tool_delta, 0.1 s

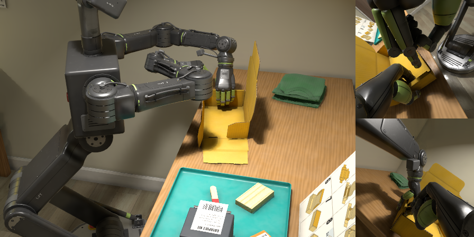R 92 777 1609, 54 83 12, 83 -55 3, 0, tips 21 44 80, 17 48 125, 6 44 75, -10 40 67, -23 39 60. L 154 863 1614, 0 98 18, 10 -18 98, 11, tips 14 -33 124, 19 -58 124, 4 -58 124, -13 -58 121, -27 -58 109. Base. Camera 1732, -1 50 86, 100 2 0

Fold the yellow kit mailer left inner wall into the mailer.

R500500499500500500500t501500501i500500500m500500500r500500500 L501500501500500500524t501512500i501486500m500488501r500487500l500489501 B500500500
